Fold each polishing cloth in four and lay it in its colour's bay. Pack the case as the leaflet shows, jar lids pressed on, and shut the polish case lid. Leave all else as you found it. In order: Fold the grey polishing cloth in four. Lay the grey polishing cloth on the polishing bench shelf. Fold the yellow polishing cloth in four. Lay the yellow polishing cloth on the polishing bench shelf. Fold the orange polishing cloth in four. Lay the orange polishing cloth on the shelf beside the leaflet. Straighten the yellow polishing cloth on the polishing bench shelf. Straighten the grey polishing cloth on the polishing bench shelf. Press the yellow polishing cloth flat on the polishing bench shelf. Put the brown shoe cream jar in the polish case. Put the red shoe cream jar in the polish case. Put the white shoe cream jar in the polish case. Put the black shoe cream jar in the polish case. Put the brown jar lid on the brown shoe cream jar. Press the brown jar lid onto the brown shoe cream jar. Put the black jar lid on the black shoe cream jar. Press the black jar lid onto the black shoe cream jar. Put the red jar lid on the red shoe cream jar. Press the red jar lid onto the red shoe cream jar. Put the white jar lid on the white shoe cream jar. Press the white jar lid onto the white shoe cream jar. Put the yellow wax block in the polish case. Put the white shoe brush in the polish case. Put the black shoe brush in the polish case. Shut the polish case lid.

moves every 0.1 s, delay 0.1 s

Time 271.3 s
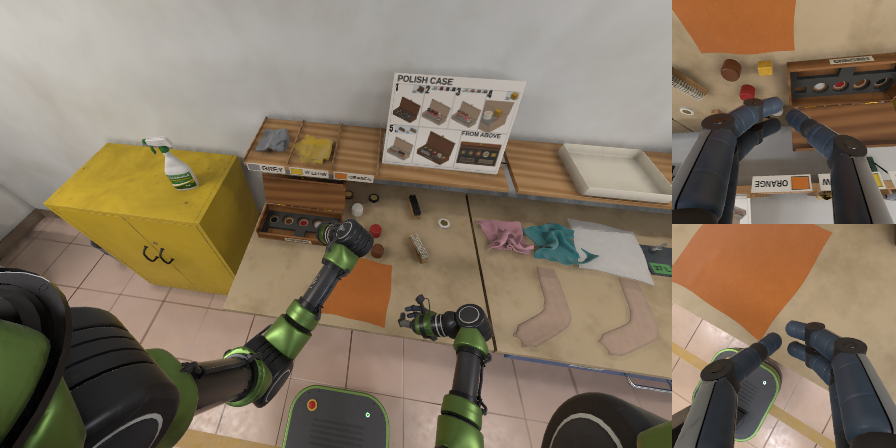C553 R558721321476583550590501543004t500489646i512510647m488510647e551656225 L499684370509588547404495529003t500511646i512490647m488491646e461654271

R494503500504490490500 L492526481501480488500
R493503501503490490500 L492525481501480488500
R493504501501490490500 L491525481501480488500
R492505501500490490500 L492525481502480488500
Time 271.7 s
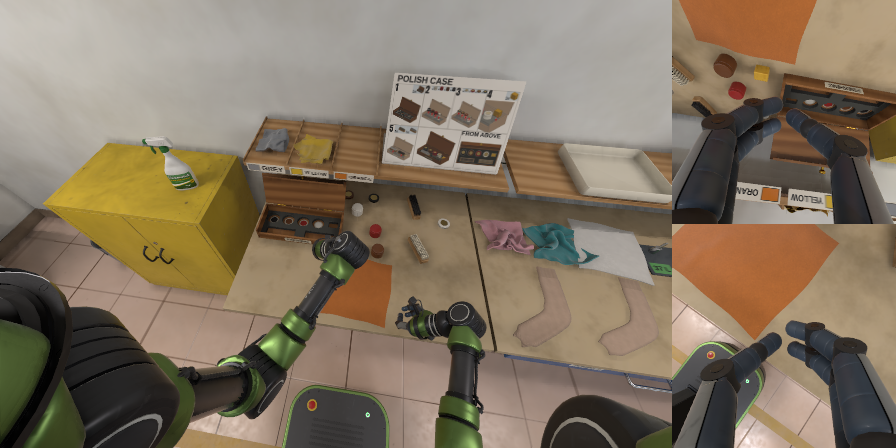C554 R557724326478583551584489554004t500489646i512510647m488510647e554658229 L497695368509586550400508505003t500511646i512490647m488491646e460657270

R492506501500489490500 L491526481501480488500
R492507500499489490500 L492526481501480488500
R492507500499489490500 L492527481501480488500
R491507501499489490500 L493527482501480489500
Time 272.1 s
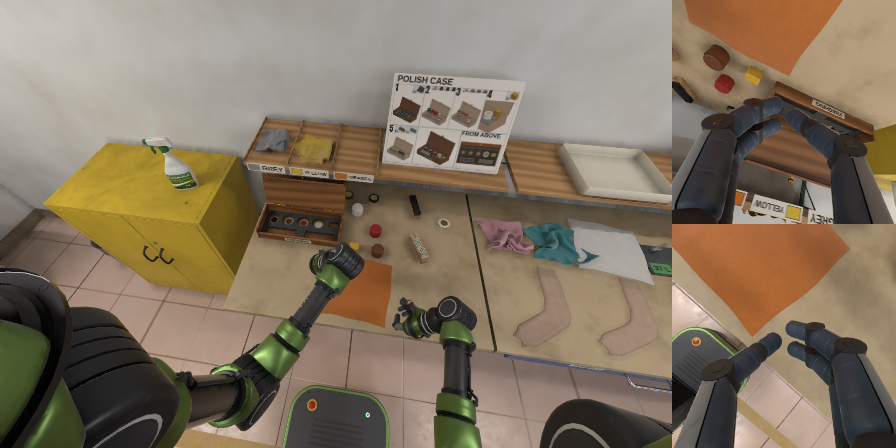C554 R555727327482586548575480563004t500489646i512510647m488510647e555659229 L495703362509584554404521483003t500511646i512490647m488491646e457658266

R491507501499489490500 L493526483500480489500
R491506501498489490500 L494525484498480489500
R491506500498489490500 L495524483497480489500
R491506500498489490500 L496524483495479489500
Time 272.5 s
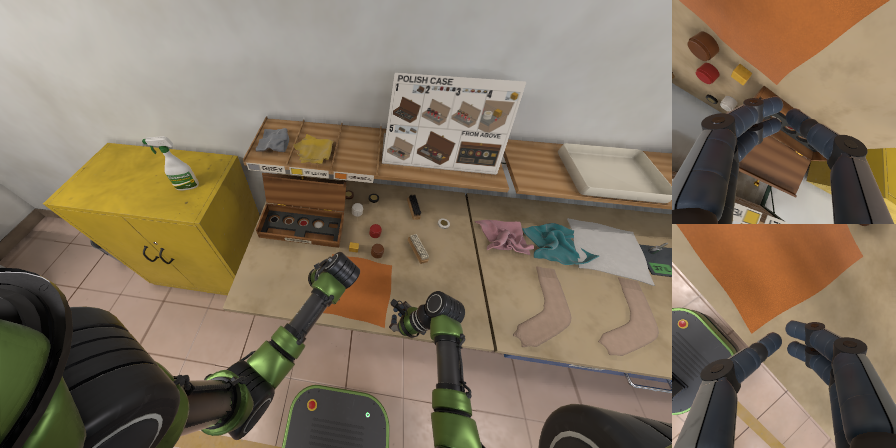C554 R552729327486588545564473572004t500489646i512510647m488510647e557659231 L493712357507583556413533462003t500511646i512490647m488491646e455659262

R491507500498489490500 L496523484494479489500
R492507500499489490500 L495522485493480490500
R492507501499489490500 L496522486493480490500
R492507501499489490500 L496521485494480490500
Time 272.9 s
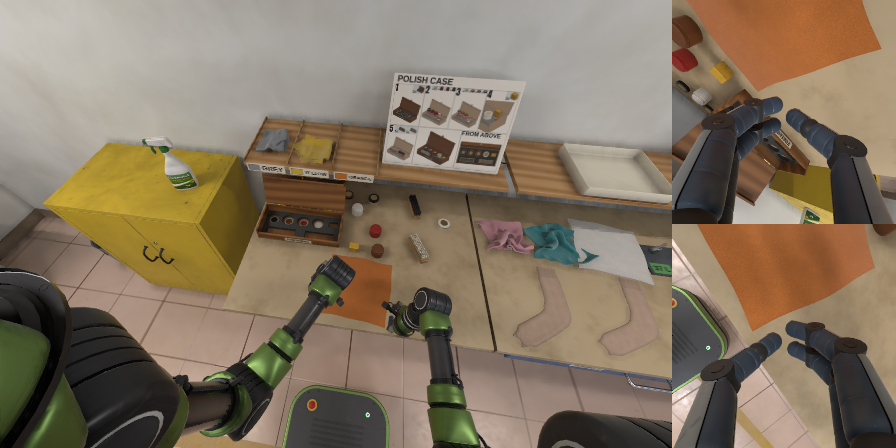C554 R550732327491590542551468580004t500489646i512510647m488510647e558659233 L491719352504585552429539442003t500511646i512490647m488491646e454659262

R492507501498489490500 L496521485494480489500
R492507501498489490500 L495522485493480489500
R491507501498489490500 L495522485493480489500
R491507501499489490500 L496522486493480490500
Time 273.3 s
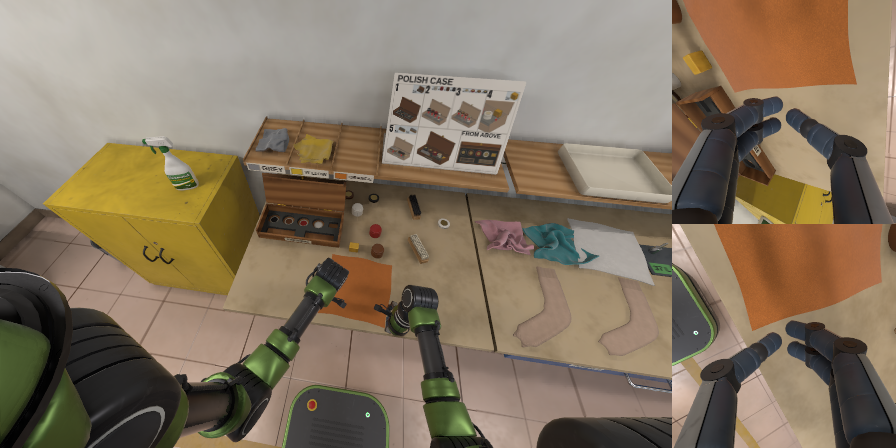C554 R547734328496592540537464586004t500489646i512510647m488510647e559659236 L490727348503588547449542425003t500511646i512490647m488491646e453659261

R491507501499489490500 L496522485493480490500
R491507500499489490500 L496522485493480490500
R491507500498489491500 L496522485494481490500
R493506501499491492500 L497518487495484491500
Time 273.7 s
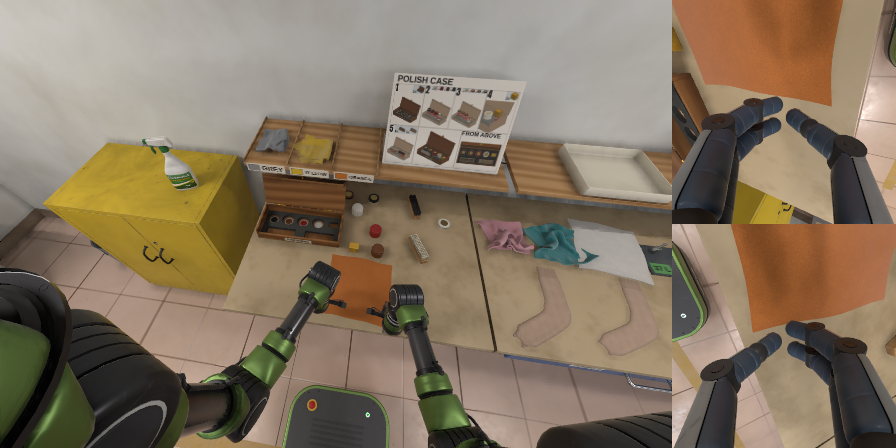C553 R544735324502592538523462590004t500489646i512510647m488510647e557657234 L489732339504591541471540413003t500511646i512490647m488491646e451657258

R494505501499493494500 L497514490496487493500
L499508494
hold
R500500499500499499500 L500501498
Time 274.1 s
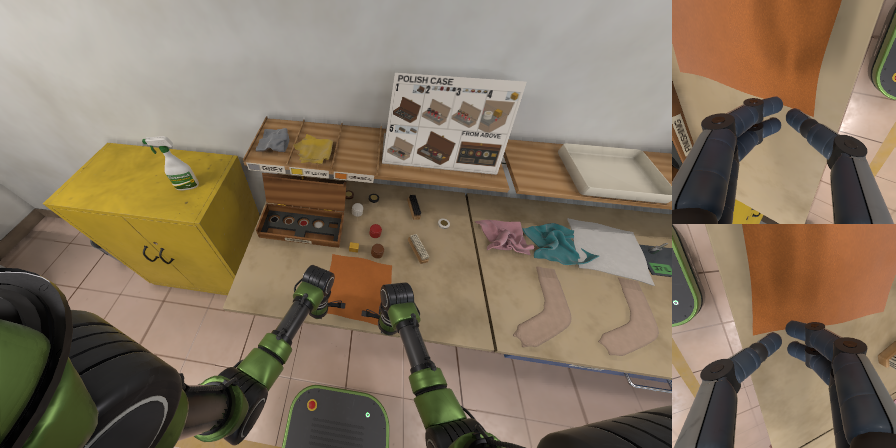C554 R543738329504593538513462592004t500489646i512510647m488510647e558659241 L489739340505593538487538408003t500511646i512490647m488491646e452659260

hold
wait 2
Lt500503499i500502500m500501500
hold
Lt500509503
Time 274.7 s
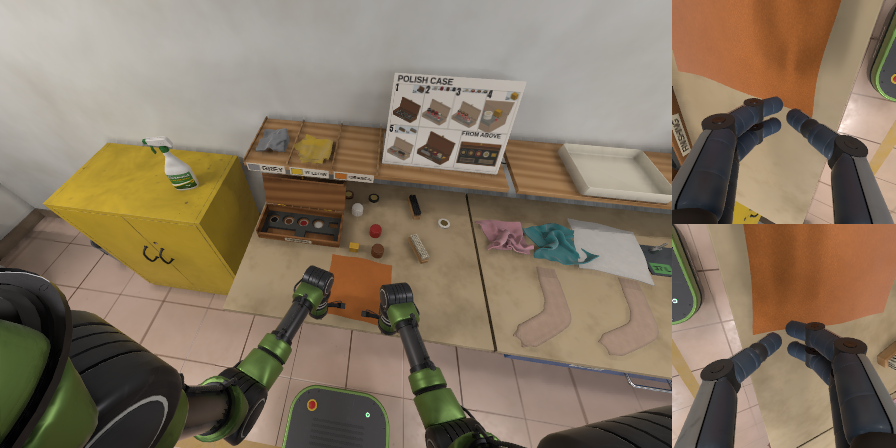C554 R543738329505592538512462592004t500489646i512510647m488510647e558659242 L489739340505593537488538408004t500512645i512491647m488491646e452659260

Lt500509503m500501500
Lt500509503
Lt500509502
Lt500509502
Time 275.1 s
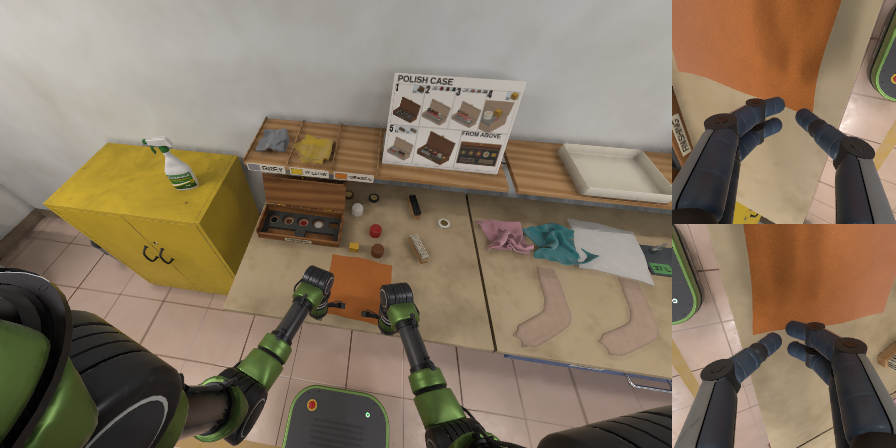C554 R543738329505593538512462592004t500489646i512510647m488510647e558659242 L489739340505593538488538408012t500521648i512492647m488492646e452659260

Lt500509502
Lt500509501
Lt500510501
Lt500510501
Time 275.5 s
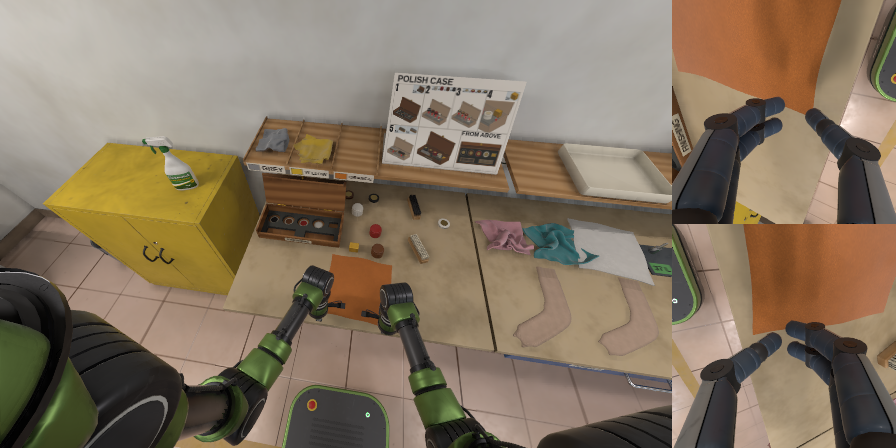C554 R543738329505593538512462592004t500489646i512510647m488510647e558659242 L489739340505593538488538408023t500532650i512492647m488492646e452659260

Lt500510500
Lt500510500
Lt500510500
Rt500497499i500498500m500498500 Lt500510499
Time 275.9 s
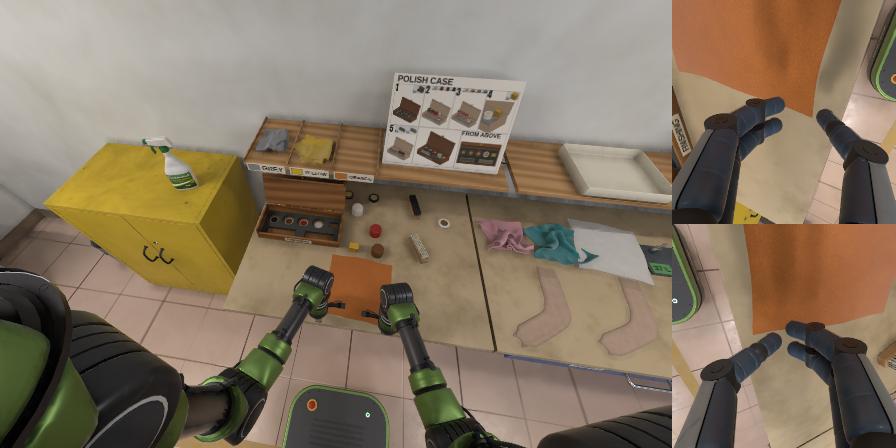C554 R543738329505593538512462592004t500489646i512510647m488510647e558659242 L489739340505593538488538408035t500544651i512492647m488492646e452659260

Lt500510499
Rt500491503 Lt500510499
Rt500491503 Lt500510498
Rt500491503 Lt500510498
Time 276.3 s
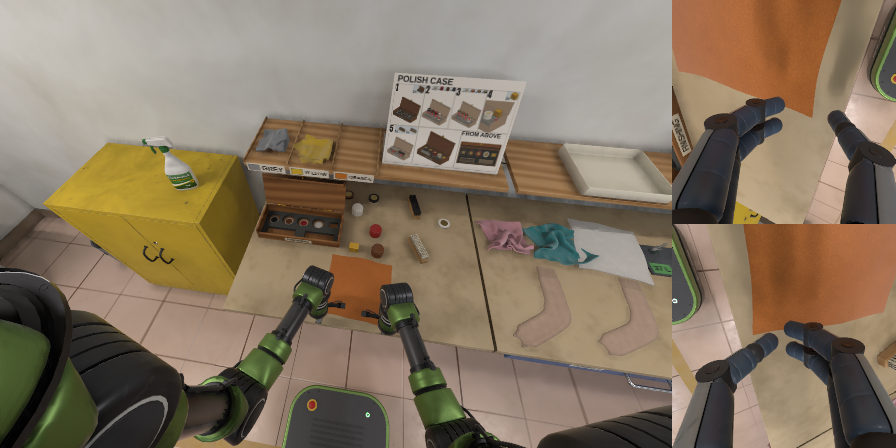C554 R543738329505593538512462592006t500486645i512509647m488508647e558659242 L489739340505593538488538408045t500554650i512492647m488492646e452659260

Rt500491502 Lt500509498
Rt500491502
Rt500491502 Lt500505499
Rt500491501 Lt500504499
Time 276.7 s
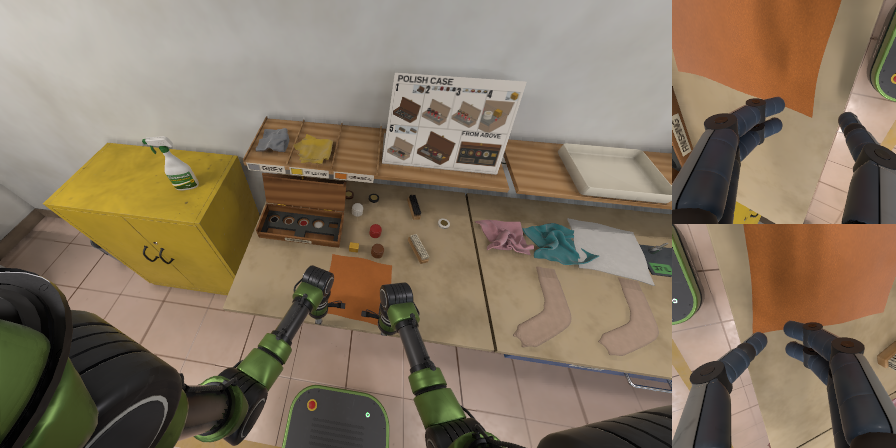C554 R543738329505593538512462592017t500474649i512508647m488508647e558659242 L489739340505593538488538408056t500565648i512492647m488492646e452659260

Rt500490501 Lt500504499
Rt500490501 Lt500503499
Rt500490500 Lt500503500
Rt500490500
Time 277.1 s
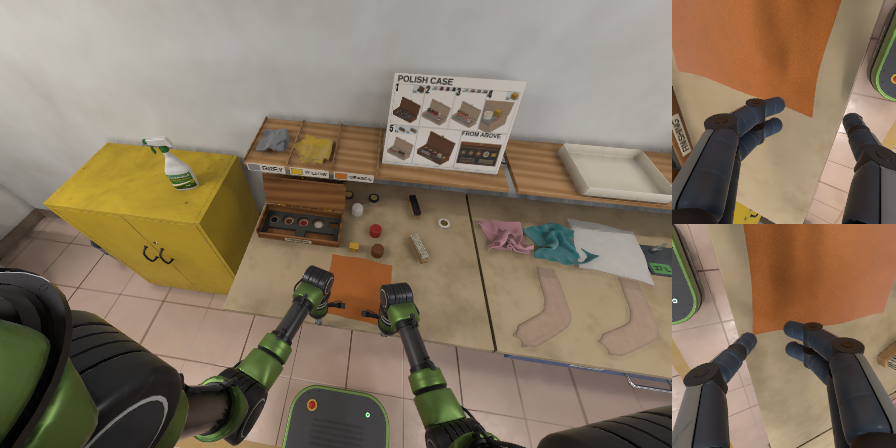C554 R543738329505593538512462592029t500462651i512508647m488508647e558659242 L489739340505593538488538408060t500569647i512492647m488492646e452659260

Rt500490500 Lt500502500
Rt500490499 Lt500504499
R499500499t500490499
R499503499t500490499 L499503499499499500500
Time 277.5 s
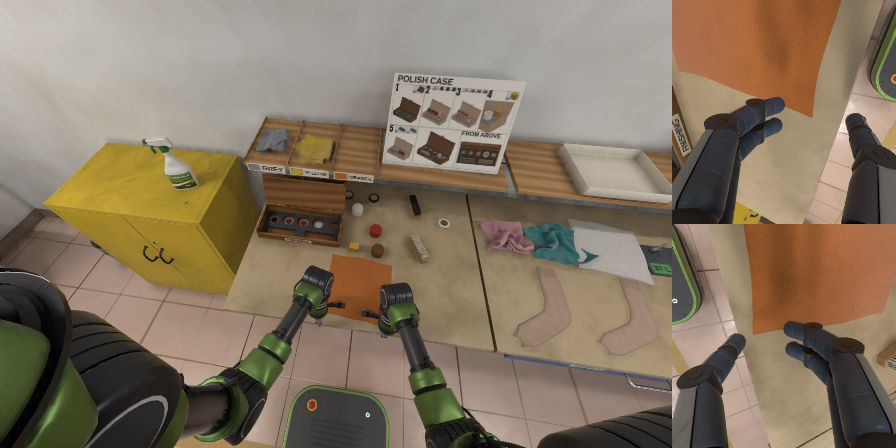C554 R543738329505593538512462592041t500450650i512508647m488508647e558659242 L489739340505593538488538408064t500573646i512492647m488492646e452659260

R499506499499500500500t500490498 L499507499
R498511500t500490498 L499512500498500500500
R498514501498500500500t500491498 L499515500
R498517501498500500500 L499517500498500500500
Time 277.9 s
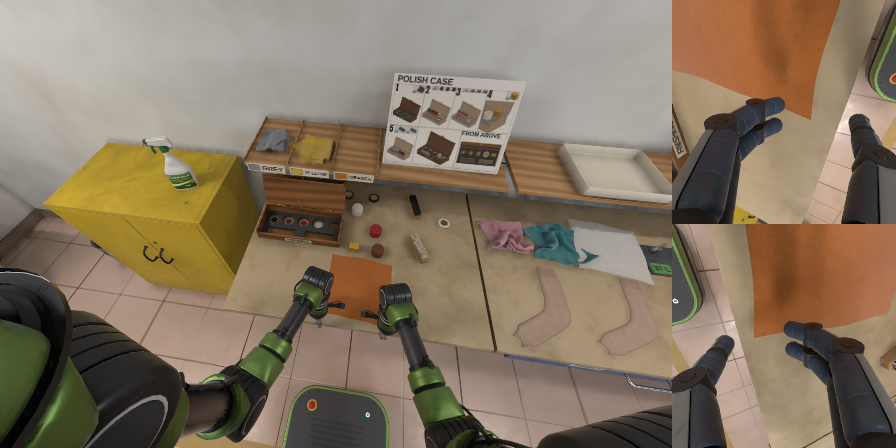C554 R543741329505593537512463592053t500438648i512508647m488508647e558659243 L488741340505593536488537408066t500575646i512492647m488492646e452659261

R498518501498500500500t500495499 L499517500
R497519500t500496499 L499517500499500500500
R497518499499500501500t500496499 L499517499
R498515499t500496499 L500515499
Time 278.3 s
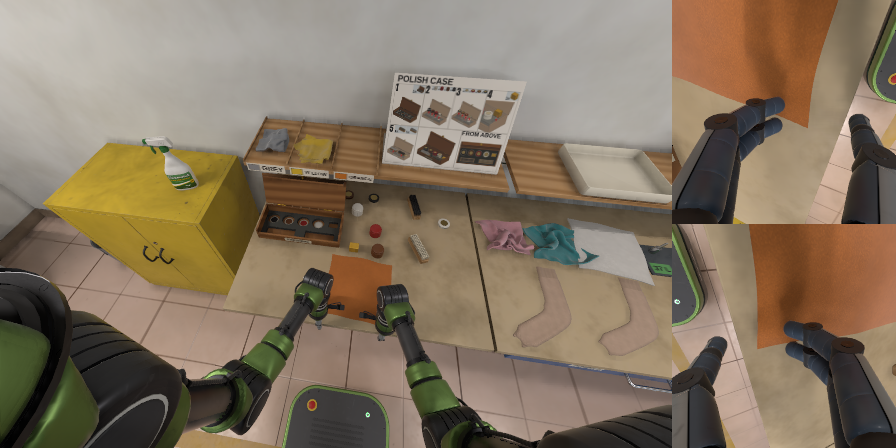C553 R541745325505594535513465593059t500432647i512508647m488508647e555657241 L488745337505594535487535407066t500575646i512492647m488492646e452657260

R499511499 L500511499
R500507499500500500500t500497499 L500506500
Rt500497499
R500501499
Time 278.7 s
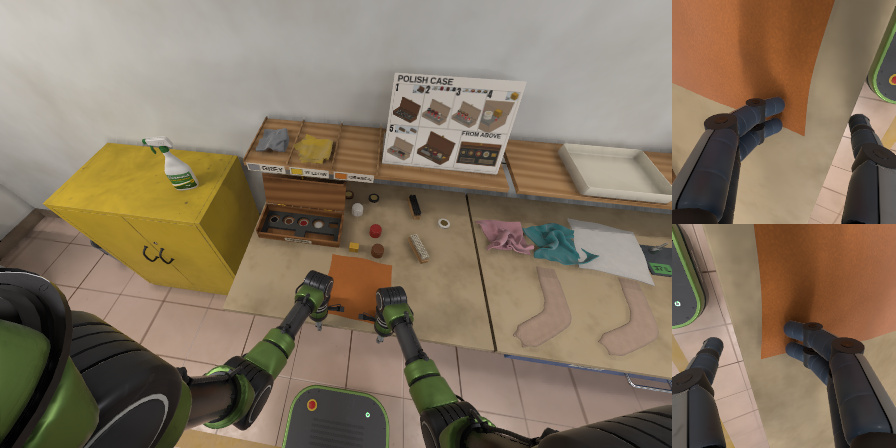C553 R541749325505594534514465593063t500428646i512508647m488508647e555657243 L488749337505594534486535407066t500575646i512492647m488492646e452656262

Rt500498500
Rt500498500
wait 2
R500500498502500500500 L500501497502500500500
R499500495505500499500 L499502494504500500500
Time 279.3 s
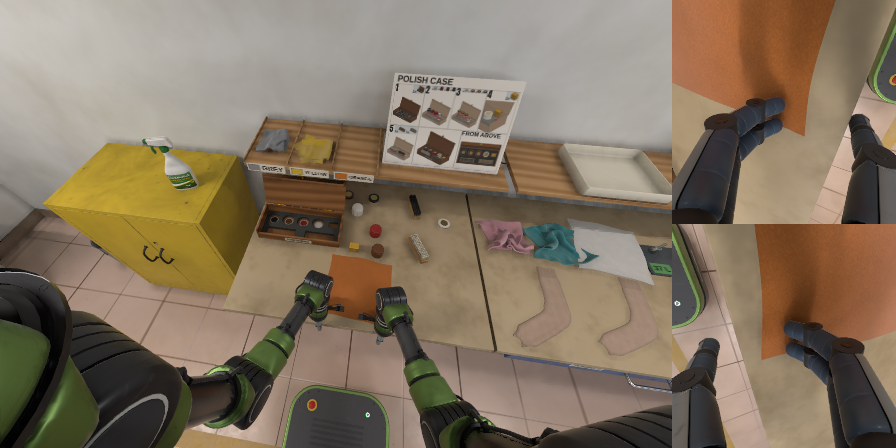C554 R542751329504594535512465593066t500425646i512508647m488508647e557659248 L488751341505594535488535407066t500575646i512492647m488492646e454658265

R499500493508500499500 L499502491508500499500
R499501490510500498500 L498502488510500499500
R499500489512500498500 L498502486512500498500
R498500489513500498500 L497502486512500498500
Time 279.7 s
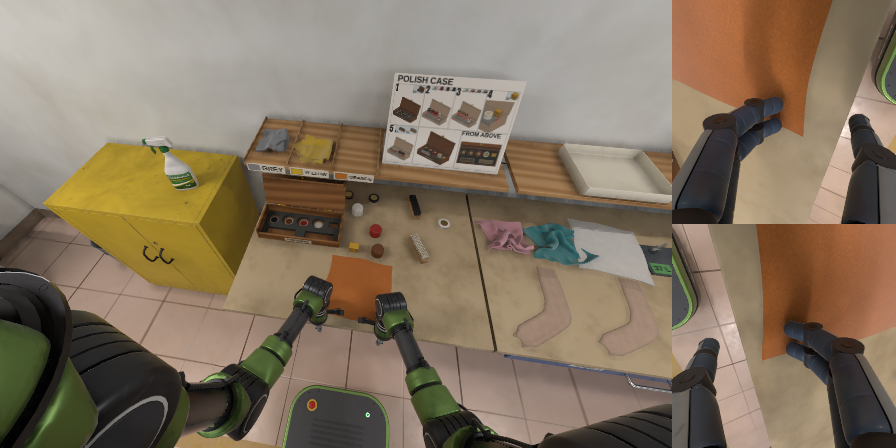C553 R541749323506591541513459590066t500425646i512508647m488508647e556657238 L487749335506591541487541410067t500575646i512491647m488491647e450657257

R498500490513500499500 L497502486513500498500
R498501491513500499500 L497501487513500498500
R498501490513500499500 L498501487513500498500
R498501490513500498500 L498501486513500498500
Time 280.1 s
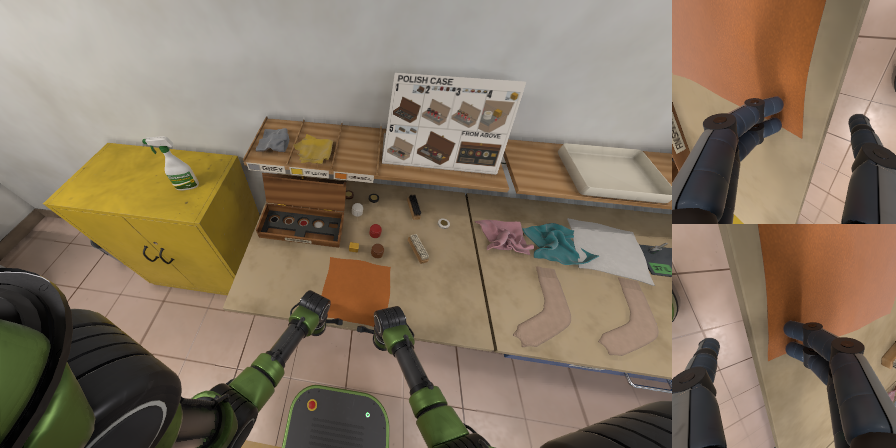C554 R541751325507584553511446584066t500425646i512508647m488508647e560659235 L487752335507584553489554416067t500575646i512491647m488491647e447659252

R497501490513500498500 L498501486513500498500
R497501489513500498500 L498501486513500498500
R498502489513500498500 L498501486513500498500
R498502489513500499500 L498501485513500498500
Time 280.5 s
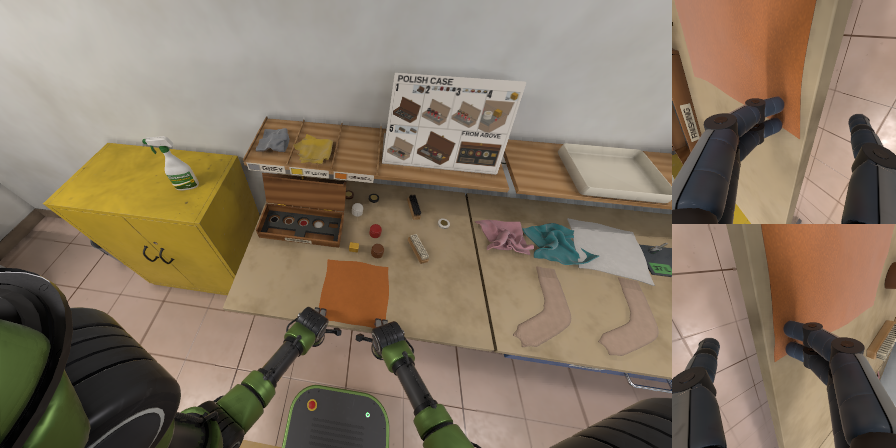C554 R540751322509576565510435575066t500425646i512508647m488508647e563658228 L487752331508576565490565425066t500575646i512492647m488492647e442658244

R498502489513499499500 L497502484513500498500
R497502488513499499500 L497502485513501498500
R497502487512500498500 L497502485511501498500
R498502487510500498500 L497502485510500498500
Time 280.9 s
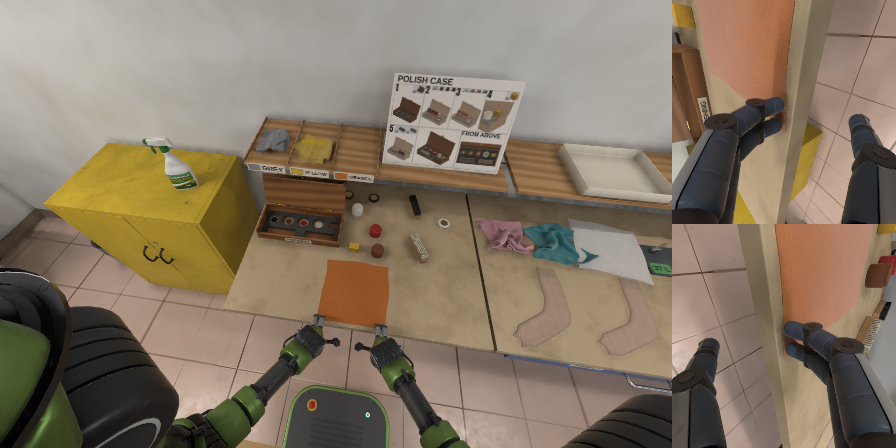C554 R540752320510566575509424565066t500425646i512508647m488508647e567657223 L486752327509565575491576435066t500575646i512492647m488492647e437657239

R499502488507500499500 L498501487507500499500
R499501490505500500500 L498501489505500499500
hold
hold
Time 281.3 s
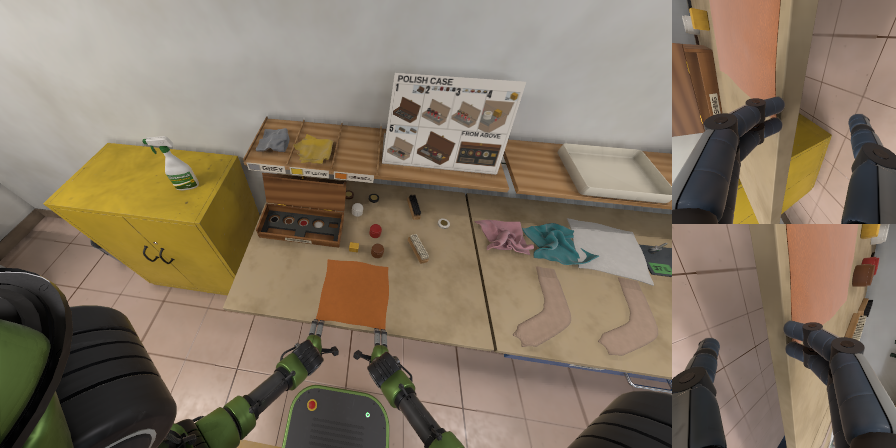C554 R539752316511558581508419558066t500425646i512508647m488508647e571656220 L485753323510558581492581442066t500575646i512492647m488492647e433656237

hold
R500500499
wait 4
L501500500
hold
hold
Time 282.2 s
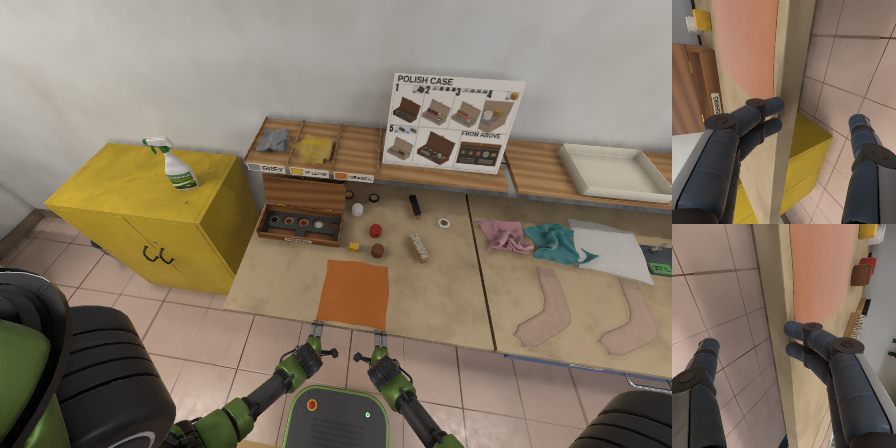C554 R539753315511557581508418557066t500425646i512508647m488508647e571656220 L485753323511557581493582443066t500575646i512492647m488492647e432656237

hold
R501496502497500500500 L501497501497500501500
R502493504493500501500 L502493503493500501500
R503490506488500501500 L504489506488500502500
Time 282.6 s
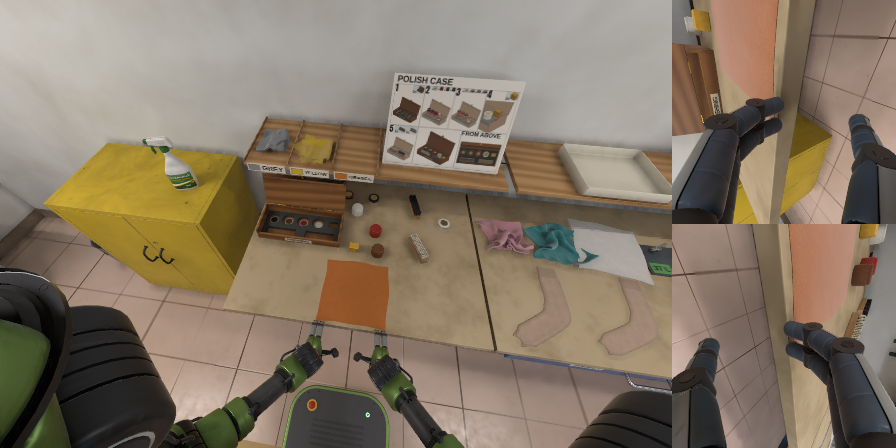C554 R540752315511558580508419558066t500425646i512508647m488508647e571656220 L486752323510559580492581442066t500575646i512492647m488492647e432656237

R503488508485500502500 L505488508485500502500
R503489510483500503500 L505489511483500502500
R503490511482500503500 L504491512482500502500
R502492512481500503500 L503493514481500503500
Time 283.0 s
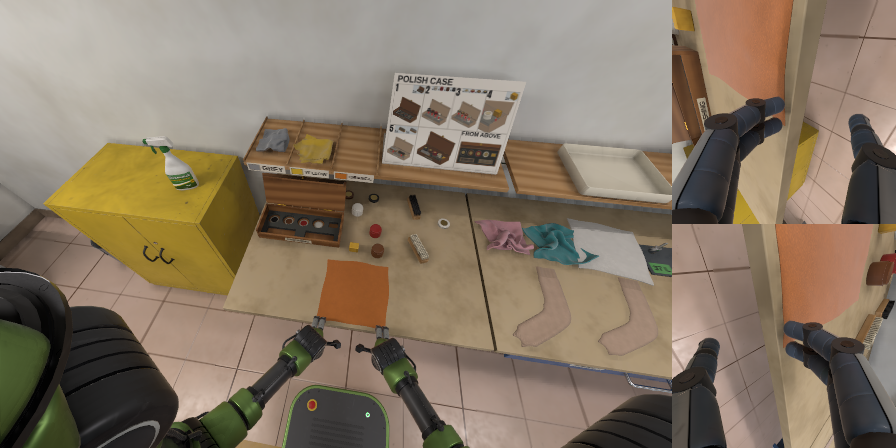C554 R541749318509571570509430570066t500425646i512508647m488508647e568657221 L487749325509571570491570429066t500575646i512492647m488492647e436657238

R502494513481500503500 L503494515481500503500
R502495513481500503500 L503495515481500503500
R502496513481500502500 L502496514481500503500
R502497513482500502500 L502496513482500502500
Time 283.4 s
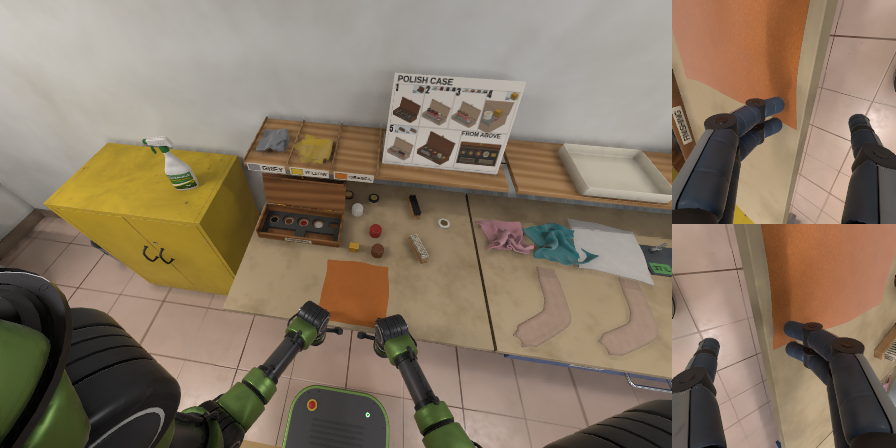C554 R541748321507584553511446584066t500425646i512508647m488508647e562658229 L488748330507584553489554416066t500575646i512492647m488492647e443659245

R502498512484500502500 L502498512483500502500
R502503510487500502500 L502502510487500502500
R501507507490500502500 L502506507490500502500
R501509504494500501500 L501509504
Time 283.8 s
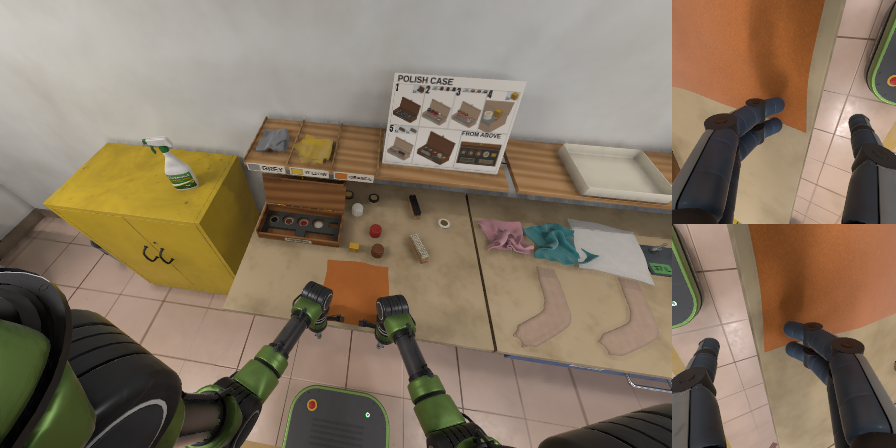C553 R541745320506592539513460591066t500425646i512508647m488508647e557657235 L488746329506592539487539409066t500575646i512492647m488492647e448657252

R500509501 L500509502
hold
L500503499
R499500498 L499501497
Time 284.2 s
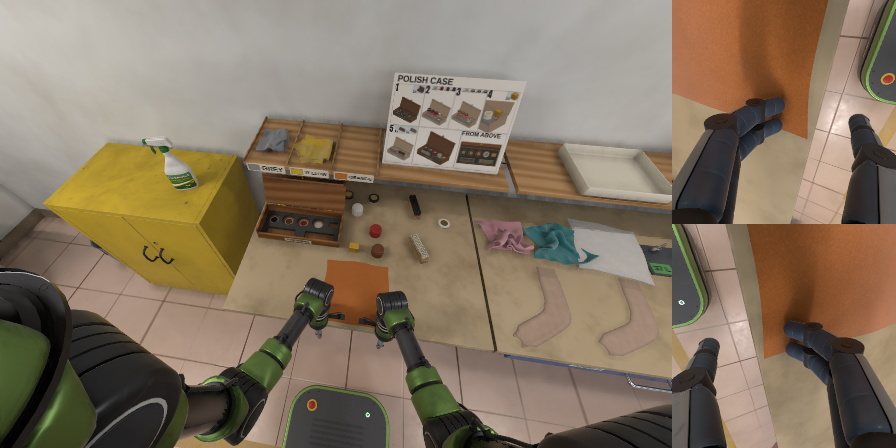C553 R541748321505594534514465593066t500425646i512508647m488508647e556657240 L488749330505594534486534407066t500575646i512492647m488492647e450657257

R499500496 L499501494
R499500493 L499501491
R499500491 L498501489
R499500489 L498501487
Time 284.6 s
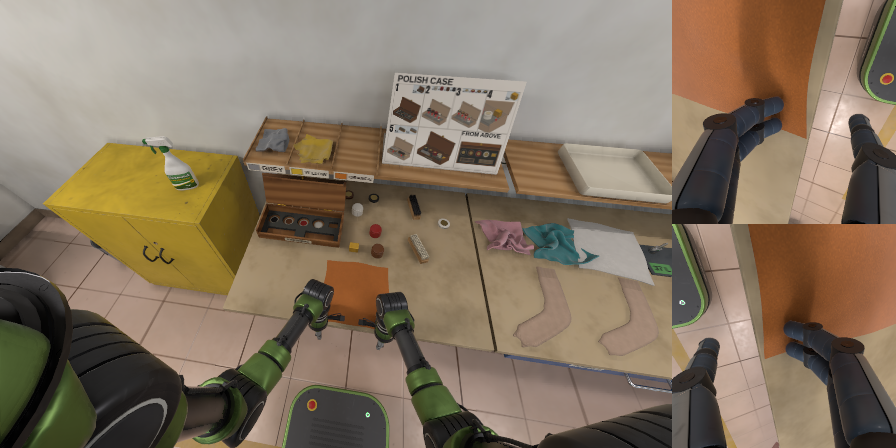C554 R541751324504594534512465593066t500425646i512508647m488508647e558659244 L488751332505594534488535407067t500575646i512491647m488491647e451659259

R499500488 L497502487
R499500488 L497502486
R499500489 L497502487
R499500489 L497502486
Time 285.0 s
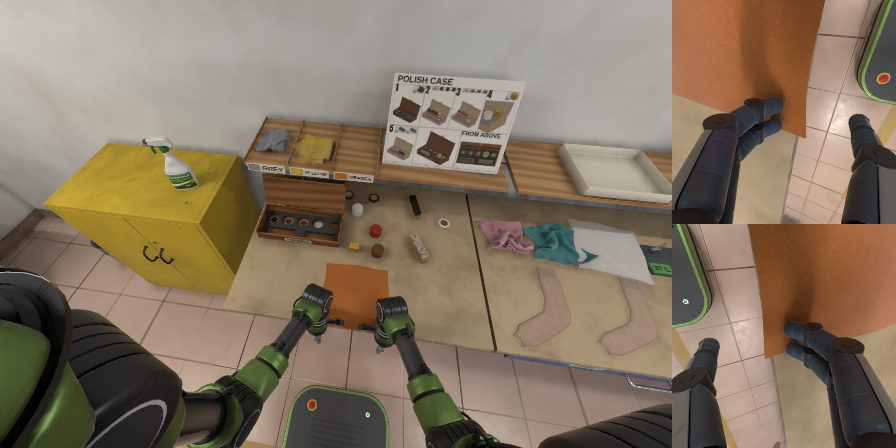C554 R541751321504594535512465593066t500425646i512508647m488509647e558659241 L488751329505594534488535407067t500575646i512491647m488491647e450659256

R499500489 L497502486
R499500491 L498502488
R499500492 L498502490
L499502493
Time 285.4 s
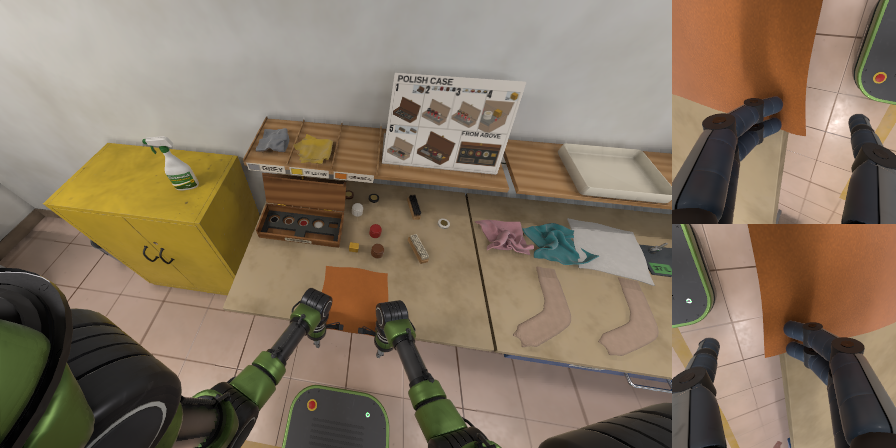C554 R541751318504594535512465593066t500425646i512508647m488509647e559659238 L487751326505594535488535407067t500575646i512490647m488491647e448659253

hold
hold
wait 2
R499499498503500499500 L499501497503500500500
R499498498507500499500 L499500497507500499500
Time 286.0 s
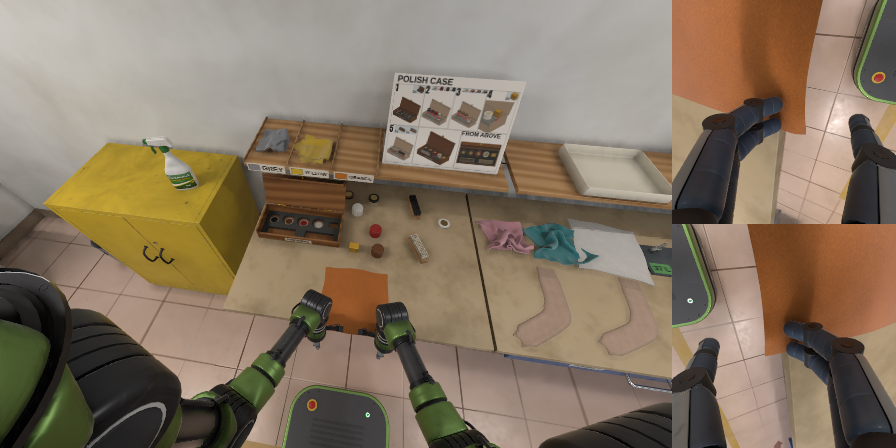C554 R541751317504594535512465593066t500425646i512508647m488509647e559659237 L487751325505594534488535407068t500575646i512490647m488491647e448659252

R499497497512500498500 L499499496511500498500
R499496496515500498500 L499498495514500498500
R500497495517500498500 L499498494517500497500
R499499494518500498500 L499499494518500497500
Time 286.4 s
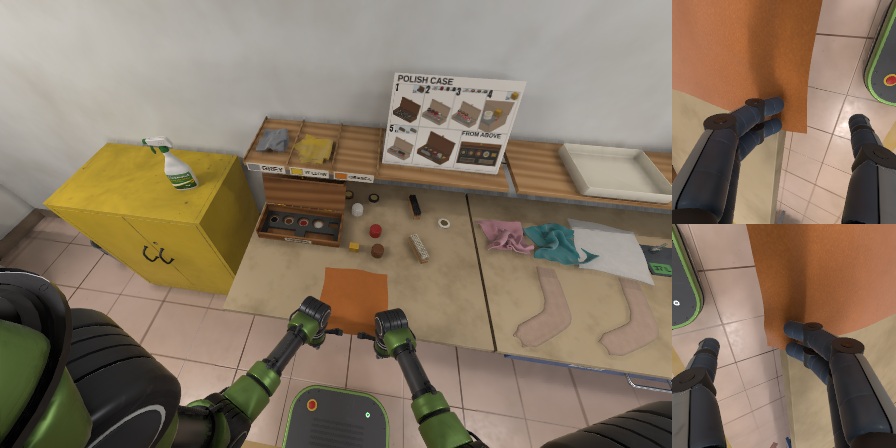C553 R540748312507590544513456589066t500425646i512508647m488508647e559657227 L486749320506590543487544411066t500575646i512492647m488492647e443657244

R499501494518500498500 L499501495518500497500
R498502495518500498500 L499502495518500497500
R499503495518500498500 L499503495518500497500
R500503495518500497500 L499503494518500497500
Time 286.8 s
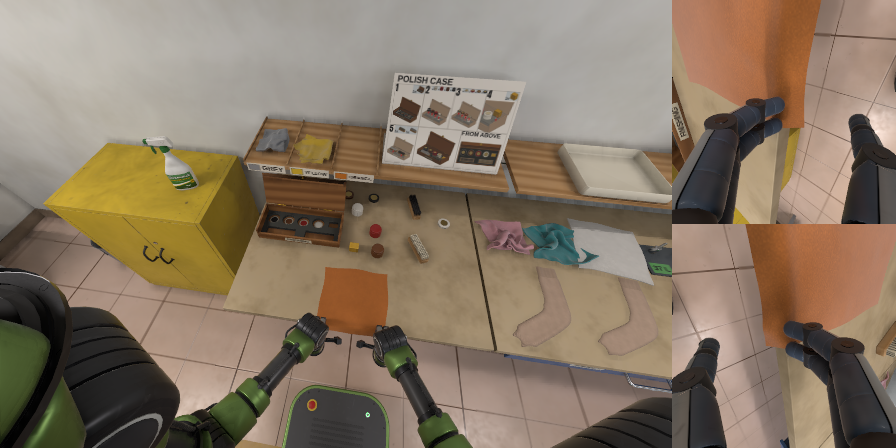C554 R541750316508581559510441580066t500425646i512508647m488508647e565657224 L487751323508581558490559420066t500575646i512492647m488492647e439658241

R499503494518500497500 L499503495518500497500
R499503495518500498500 L499503495518500498500
R499503495515499498500 L499502496515500498500
R499502496511499499500 L500501496512501498500
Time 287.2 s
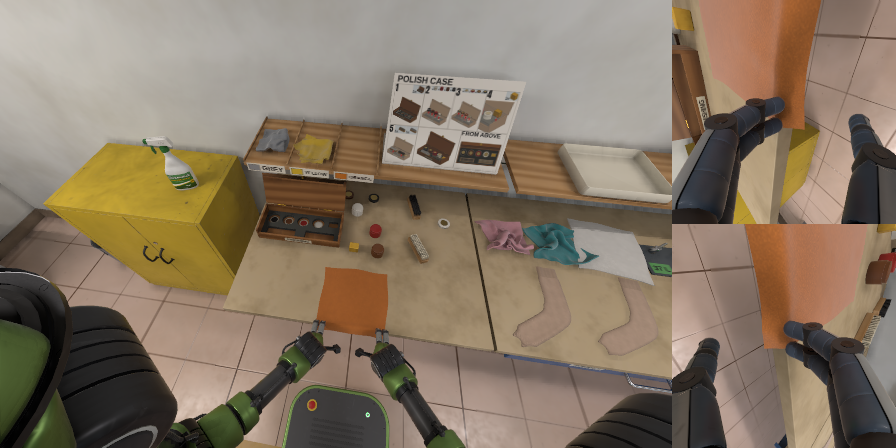C554 R540751315510565575509424565066t500425646i512508647m488508647e570656219 L487752322509566575492576435066t500575646i512492647m488492647e433656238

R499501498507499499500
hold
hold
hold
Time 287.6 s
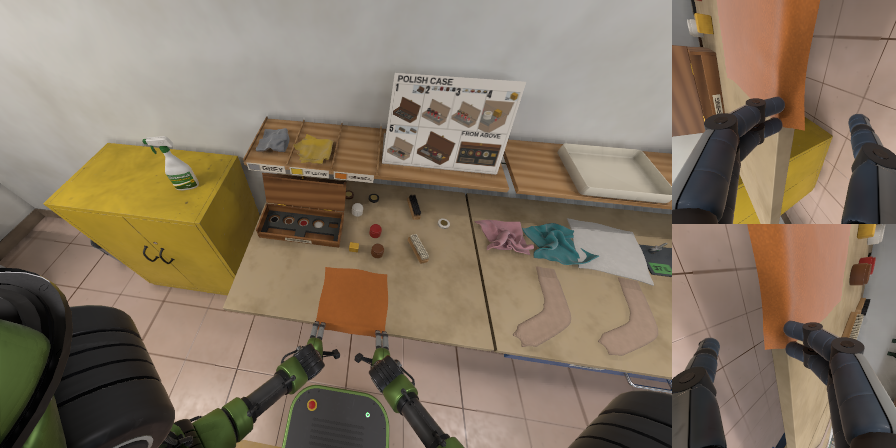C554 R540751315510557581507418557066t500425646i512508647m488508647e572656219 L487752322511557581492582443066t500575646i512492647m488492647e431656238

hold
Rt500504500i500496500m500496500 Lt500496500i500504500m500504500
Rt500505500 Lt500495500
hold
Rt500503500 Lt500496500
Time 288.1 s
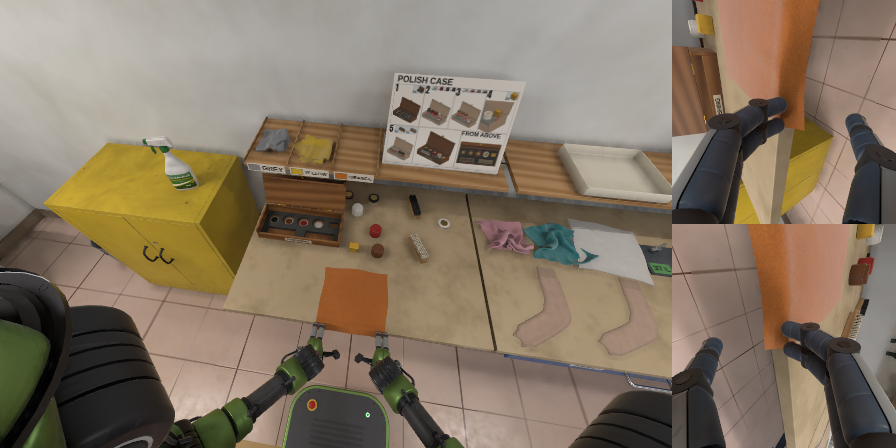C554 R540751314510557582507418557059t500429646i512506647m488505647e572656218 L487752322511557581492582443059t500571646i512495647m488495647e431656237

Rt500504500 Lt500496500
hold
Rt500503499 Lt500497499
Rt500503499 Lt500497499
Rt500504500 Lt500496500
Rt500505500 Lt500495500
Rt500505500 Lt500495500
Rt500504500 Lt500495500
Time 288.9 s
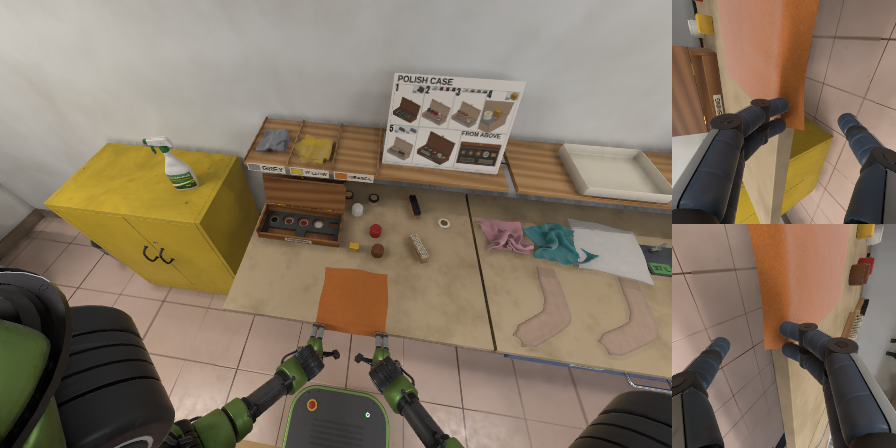C554 R540751314510557582507418557051t500436646i512504647m488504647e572656218 L487752322511557581492582443051t500564646i512496647m488496647e431656237

Rt500504500 Lt500495500
Rt500505500 Lt500495500
Lt500495500
Rt500505500 Lt500495500
Rt500505500 Lt500495500
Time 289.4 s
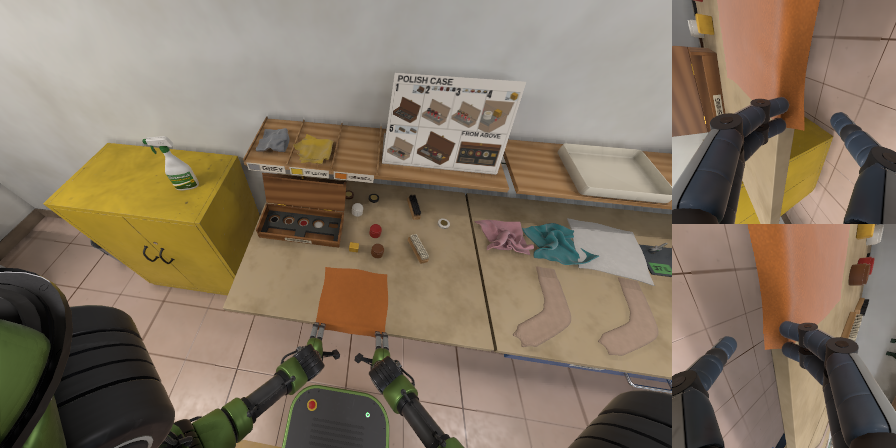C554 R540751314510557582507418557044t500444646i512504647m488504647e572656218 L487752322511557581492582443043t500556646i512496647m488496647e431656237

Rt500505500 Lt500495500
Rt500505500 Lt500495500
Rt500505500 Lt500495500
Rt500505500 Lt500495500
Rt500505500 Lt500495500
Rt500505500 Lt500495500
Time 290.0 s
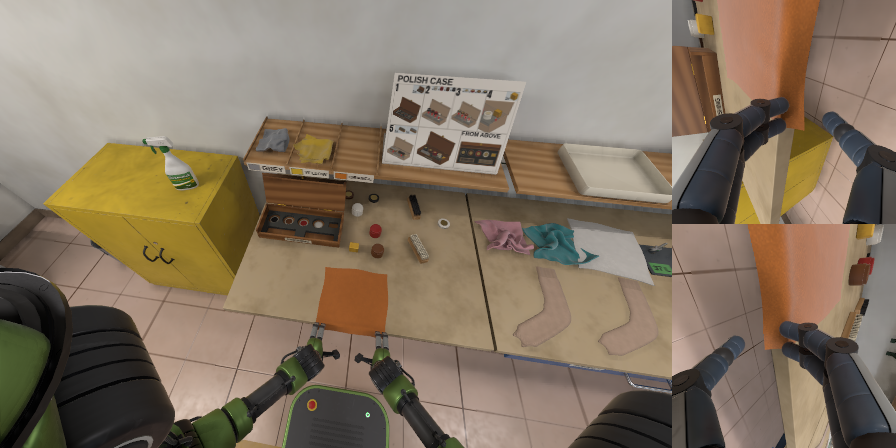C554 R540751314510557582507418557035t500452646i512504647m488504647e572656218 L487752322511557581492582443034t500547645i512496647m488496647e431656237

Rt500505500 Lt500495500
Rt500505500 Lt500495500
Rt500505500 Lt500495500
Rt500505500 Lt500495500
Rt500505500 Lt500495500
Rt500505500 Lt500495500
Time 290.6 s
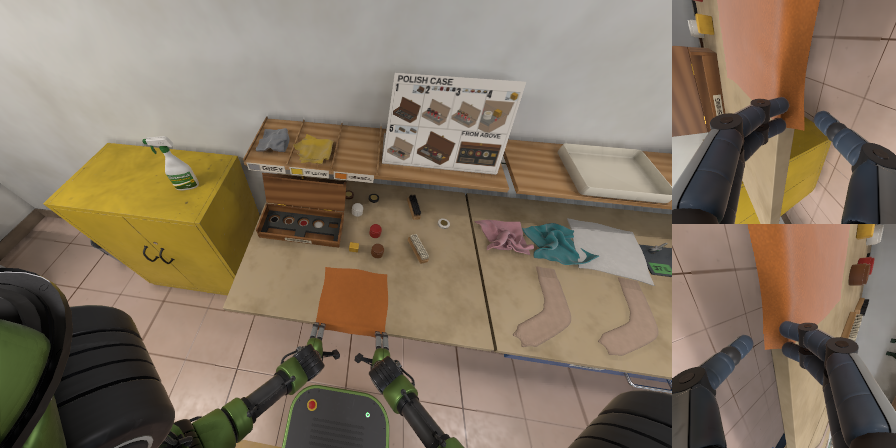C554 R540751314510557582507418557026t500461646i512504647m488504647e572656218 L487752322511557581492582443025t500538646i512496647m488496647e431656237

Rt500505500 Lt500495500
Rt500505500 Lt500495500
Rt500505500 Lt500495500
Rt500505500 Lt500495500
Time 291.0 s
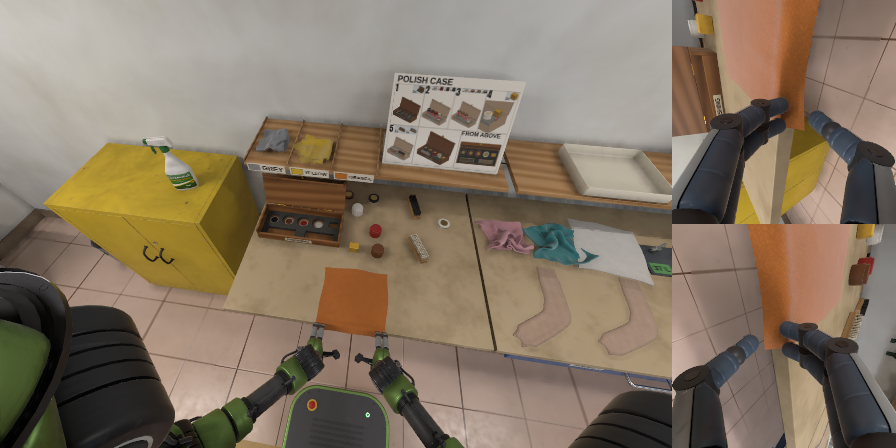C554 R540751314510557582507418557021t500467646i512504647m488504647e572656218 L487752322511557581492582443020t500532646i512496647m488496647e431656237

Rt500505500 Lt500495500
Rt500505500 Lt500495500
Rt500505500 Lt500495500
Rt500505500 Lt500495500
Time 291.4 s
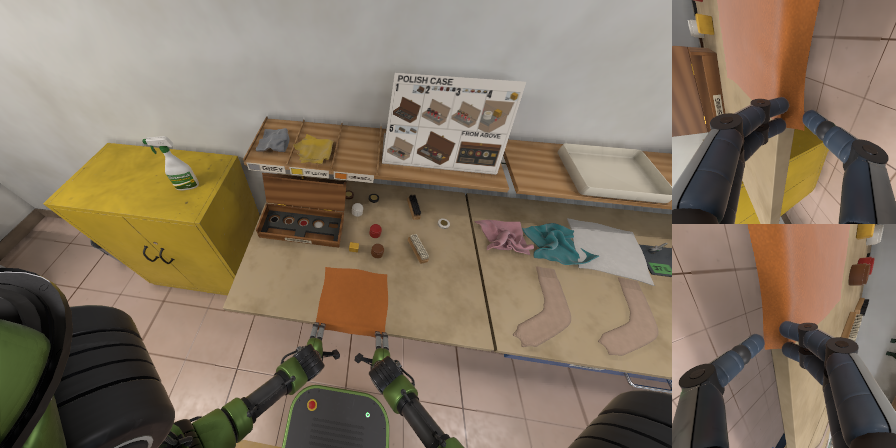C554 R540751314510557582507418557015t500472646i512504647m488504647e572656218 L487752322511557581492582443014t500527646i512496647m488496647e431656237

Rt500505500 Lt500495500
Rt500505500 Lt500495500
Rt500505500 Lt500495500
Rt500505500 Lt500495500
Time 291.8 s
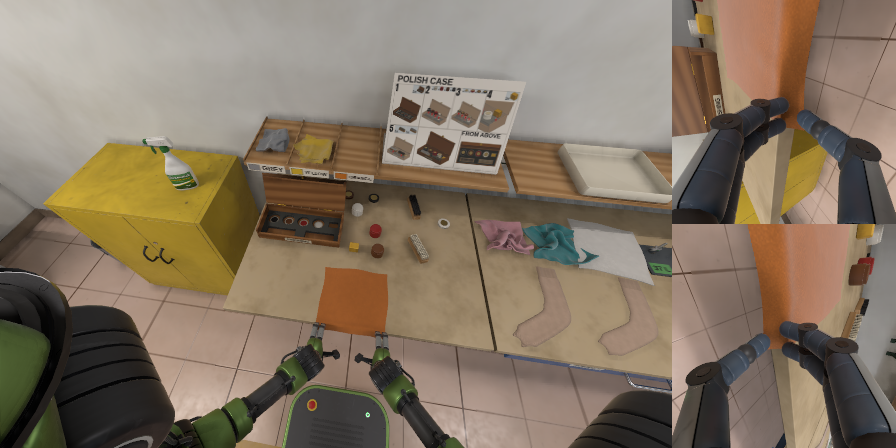C554 R540751314510557582507418557009t500478646i512504647m488504647e572656218 L487752322511557581492582443008t500521646i512496647m488496647e431656237

Rt500505500 Lt500495500
Rt500505500 Lt500495500
Rt500505500 Lt500495500
Rt500505500 Lt500495500
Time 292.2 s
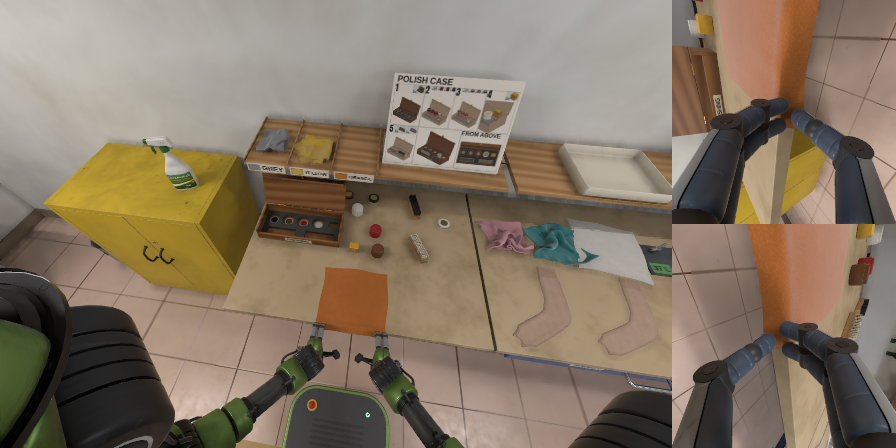C554 R540751314510557582507418557003t500484646i512504647m488504647e572656218 L487752322511557581492582443002t500515646i512496647m488496647e431656237

Rt500505500 Lt500495500
Rt500505500 Lt500495500
Rt500505500 Lt500495500
Rt500501499i500499499m500499499 Lt500498499i500502499m500502499
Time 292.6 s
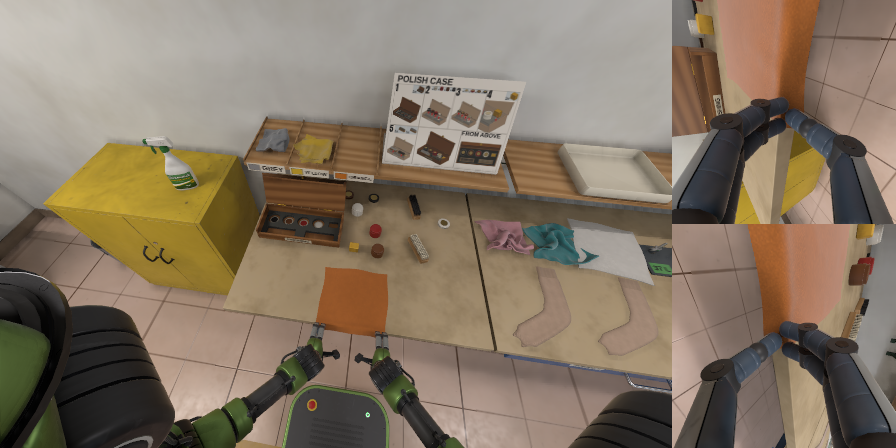C554 R540751314510557582507418557000t500489646i512504647m488504647e572656218 L487752322511557581492582443000t500510646i512496647m488496647e431656237

Rt500504498i500496498m500496498 Lt500494497i500505498m500505498
Rt500508496i500493497m500493497 Lt500491495i500508496m500508496
Rt500512494i500491496m500491496 Lt500489494i500509495m500509496
hold
hold
